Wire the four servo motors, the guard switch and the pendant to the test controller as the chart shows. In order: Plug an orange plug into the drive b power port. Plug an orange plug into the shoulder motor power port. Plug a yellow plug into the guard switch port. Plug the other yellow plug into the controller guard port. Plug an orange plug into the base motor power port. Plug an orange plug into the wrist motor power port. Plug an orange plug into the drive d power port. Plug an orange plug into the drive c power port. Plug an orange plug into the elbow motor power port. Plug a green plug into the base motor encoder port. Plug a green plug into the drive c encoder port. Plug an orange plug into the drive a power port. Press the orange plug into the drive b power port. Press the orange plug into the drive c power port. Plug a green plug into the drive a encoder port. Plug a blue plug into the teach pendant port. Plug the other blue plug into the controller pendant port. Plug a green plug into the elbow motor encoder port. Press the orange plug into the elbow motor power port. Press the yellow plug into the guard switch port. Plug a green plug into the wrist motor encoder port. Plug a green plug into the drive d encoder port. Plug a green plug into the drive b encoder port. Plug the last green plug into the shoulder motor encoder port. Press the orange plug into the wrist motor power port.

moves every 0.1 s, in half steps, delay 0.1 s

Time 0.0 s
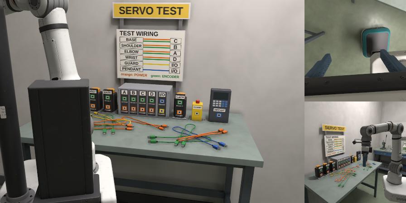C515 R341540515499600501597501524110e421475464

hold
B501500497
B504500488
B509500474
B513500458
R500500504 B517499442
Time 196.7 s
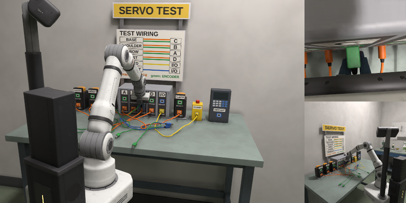C515 R489618652507591542599500484014e463523546

R501500503500500500540
R501500503500500500540
R501500503502500501540
R501500503502500501540
R500498500500500500533
hold
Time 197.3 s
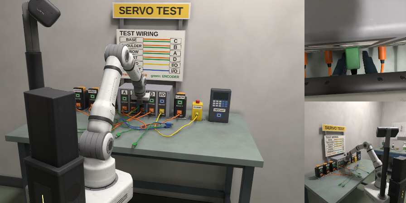C515 R489618652506591542599500484036e463523546

hold
hold
R499498497
R498488495
R498476488
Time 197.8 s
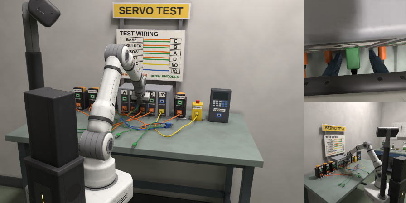C515 R489618652506591542599500485060e463523546

R497458481
R495444474
R493428465
R491420453500504500500
R487420441493522501500
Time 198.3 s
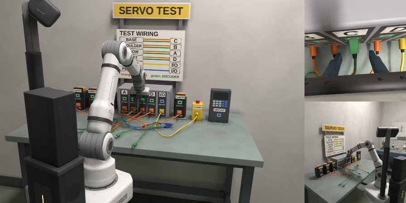C515 R488607647506591542599500484060e461518538

R486430434485542505500
R484454438477560508500
R488472444475572514500
R488486450476578516500
R490492451477578519500
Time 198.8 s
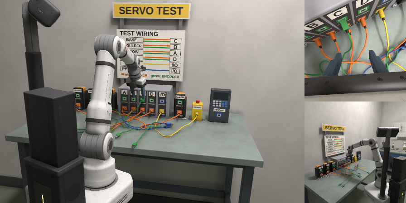C515 R485591630515596523581501442060e456512527

R488496450480578524500
R490498451483578526500
R490500449487578527500
R489502448491576527500
R491504447496568526500
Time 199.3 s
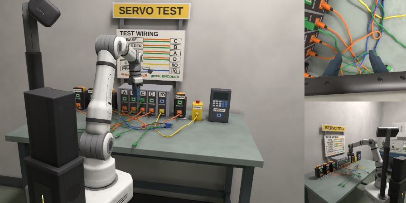C515 R484591616503600502531501405060e457513527

R498506447498556521500
R509510456500538515500
R517512468501520509500
R513508484
R507504494500502500500
